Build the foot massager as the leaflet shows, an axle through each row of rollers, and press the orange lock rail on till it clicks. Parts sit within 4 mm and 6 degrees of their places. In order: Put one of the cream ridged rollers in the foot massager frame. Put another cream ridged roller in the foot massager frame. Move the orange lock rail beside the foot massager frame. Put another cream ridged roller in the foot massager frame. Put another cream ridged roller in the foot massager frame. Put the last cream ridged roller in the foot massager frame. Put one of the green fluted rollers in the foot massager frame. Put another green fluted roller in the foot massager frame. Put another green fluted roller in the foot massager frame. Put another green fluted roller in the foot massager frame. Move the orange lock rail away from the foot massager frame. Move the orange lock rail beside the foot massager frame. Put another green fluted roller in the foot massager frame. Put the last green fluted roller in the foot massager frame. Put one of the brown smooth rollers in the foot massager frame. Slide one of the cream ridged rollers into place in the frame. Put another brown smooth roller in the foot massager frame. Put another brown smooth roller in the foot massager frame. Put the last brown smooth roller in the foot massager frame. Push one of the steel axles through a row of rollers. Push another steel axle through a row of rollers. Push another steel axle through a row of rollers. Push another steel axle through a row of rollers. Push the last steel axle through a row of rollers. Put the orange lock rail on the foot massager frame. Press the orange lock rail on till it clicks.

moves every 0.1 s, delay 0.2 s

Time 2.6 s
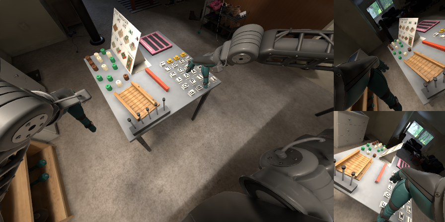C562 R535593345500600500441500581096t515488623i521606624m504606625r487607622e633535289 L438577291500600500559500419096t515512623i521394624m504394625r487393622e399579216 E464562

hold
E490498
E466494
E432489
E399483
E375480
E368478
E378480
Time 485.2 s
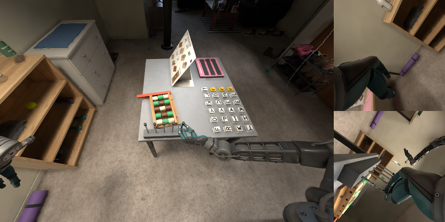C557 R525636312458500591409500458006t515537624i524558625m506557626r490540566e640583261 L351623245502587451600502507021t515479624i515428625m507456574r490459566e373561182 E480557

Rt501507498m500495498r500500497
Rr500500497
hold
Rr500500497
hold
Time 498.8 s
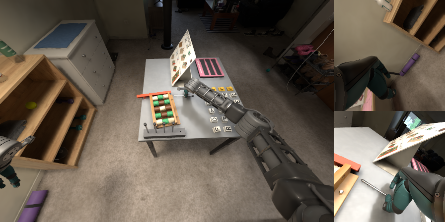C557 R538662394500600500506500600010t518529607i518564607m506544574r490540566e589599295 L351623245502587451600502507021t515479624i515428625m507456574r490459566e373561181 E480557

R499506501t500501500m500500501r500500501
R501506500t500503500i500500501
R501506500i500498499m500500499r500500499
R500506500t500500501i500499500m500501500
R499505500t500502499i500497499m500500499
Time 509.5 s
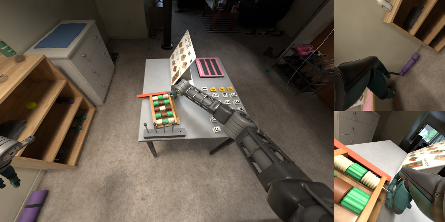C557 R515664390497600499481500598000t517536606i519554608m507545565r490542558e578601296 L351623245502587451600502507021t515479624i515428625m507456574r490459566e373561182 E480557

Rt499500500i500499500
Rt500498500i500502500
Rt500495502i500505500
Rt500491501i499511500m500499502r500499502
Rm500499505r500499505
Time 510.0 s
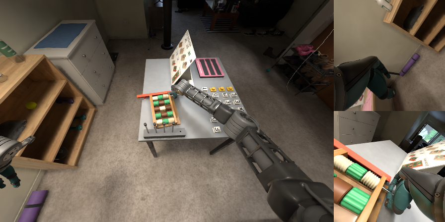C557 R515664390497600499481500598000t517535607i519555608m507545565r490542558e578601296 L351623245502587451600502507021t515479624i515428625m507456574r490459566e373561182 E480557

Rt501497499i499506500m500500506r500499506
Rm500500506r500499505
R503500500t500501499m500500505r500499503
R508500501r500500502
R514501502t500499500i500501500
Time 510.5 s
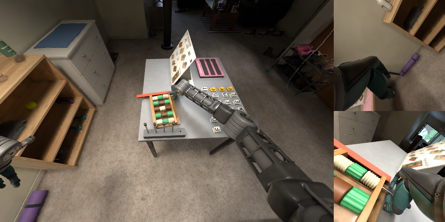C557 R515664390497600499481500598011t518528607i518565608m507544572r490540564e578601296 L351623245502587451600502507021t515479624i515428625m507456574r490459566e373561182 E480557

R518503502t500499500i499501500r500500501
R520503503
R522503504
R521502505
R521502504
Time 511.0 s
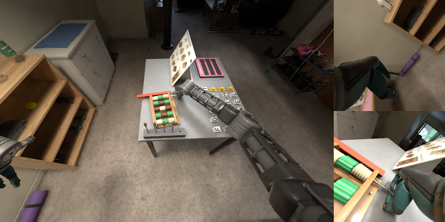C557 R524665391497600499481500598012t517527607i517566608m507544574r490540566e583602295 L351623245502587451600502507021t515479624i515428625m507456574r490459566e373561181 E480557

R519502503
R516502502
R511502502
hold
hold
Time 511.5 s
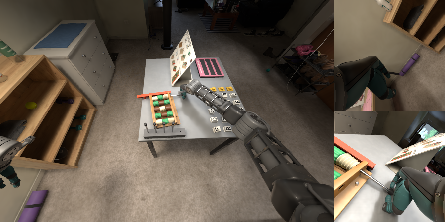C557 R533666393497600499481500598012t517527607i517566608m507544574r490540566e588602294 L351623245502587451600502507021t515479624i515428625m507456574r490459566e373561181 E480557

hold
Rt500505500i500495500
R499500500
Ri501495500
Rt500502500i501495500
Ri501495500
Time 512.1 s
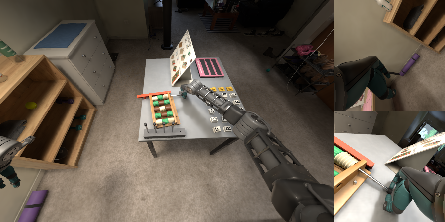C557 R533666393497600499481500598008t517531607i518563608m507544574r490540566e588602294 L351623245502587451600502507021t515479624i515428625m507456574r490459566e373561182 E480557

Rt500498500i500495500
Rt500500499i500499499
Rt500503498i500498498m500500498r500500498
Rt501505497i501498497m500500497r500500497
R500498499t501505498i501495498m500500497
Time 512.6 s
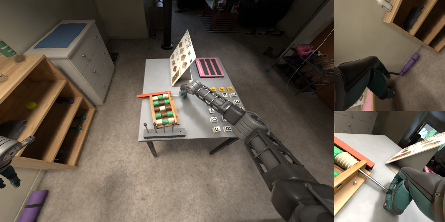C557 R533666393497600499481500598005t517531607i518558608m507544574r490540566e588602294 L351623245502587451600502507021t515479624i515428625m507456574r490459566e373561181 E480557

R500496499m500500497r500500497
R500494500t500503499m500500497r500500497
R499494500m500500497
R497495500m500500497r500500497
R495497499
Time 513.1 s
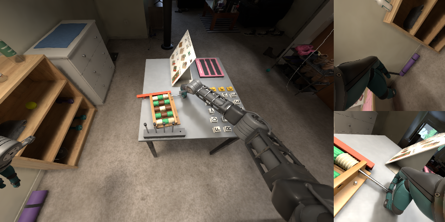C557 R533665393497600499481500598003t518533606i519558608m507544569r490540562e588601294 L351623245502587451600502507021t515479624i515428625m507456574r490459566e373561182 E480557

R494499499m500500497r500501497
R494500498
R495501498m500500497r500501498
R494501498
R494501499
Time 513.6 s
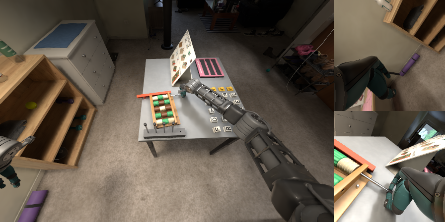C557 R531664393497600499481500598002t518534606i518558608m507544565r490541558e588601294 L351623245502587451600502507021t515479624i515428625m507456574r490459566e373561182 E480557

R494500499m500501499r500501499
R494500499
R493500499
R493500499
R494500499
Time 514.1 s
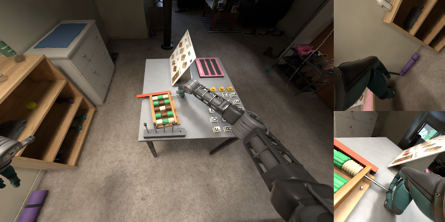C557 R528664392497600499481500598003t518534606i518558608m507545563r490542556e586601294 L351623245502587451600502507021t515479624i515428625m507456574r490459566e373561181 E480557

R494500499
R494500499
R493500498
R494500498
R494500498
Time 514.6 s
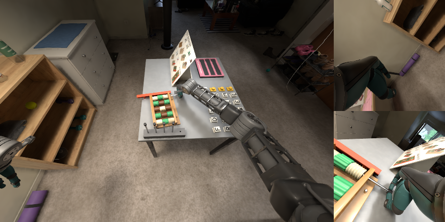C557 R525664391497600499481500598003t518534606i518558608m507545563r490542556e584602295 L351623245502587451600502507021t515479624i515428625m507456574r490459566e373561181 E480557

R494501499
R493501499
R494501499
R494500499
R494500499
